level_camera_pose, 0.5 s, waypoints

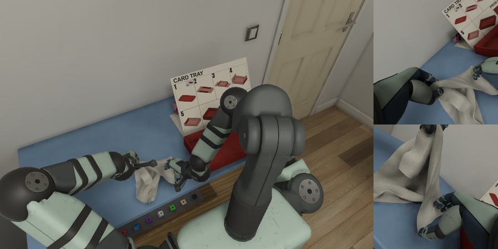R -61 872 576, -26 96 8, -55 -22 80, 60, tips 13 3 104, 18 76 105, 3 76 105, -11 76 102. L -176 751 533, 21 97 16, 39 7 -92, 0, tips 14 -37 102, 18 -48 104, 3 -47 104, -10 -45 102. Base. Camera 911, 0 71 71, 100 0 0
R485718394474596508445478580060t500500500i500500500m500500500r500500500 L456688383521597516539507408000t500500500i500500500m500500500r500500500 B500500500

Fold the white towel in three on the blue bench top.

R491707395463593495450484585064t500497500i500503500m500503500r500503500 L453672382516598514538507408000t500489495i499508497m500502499
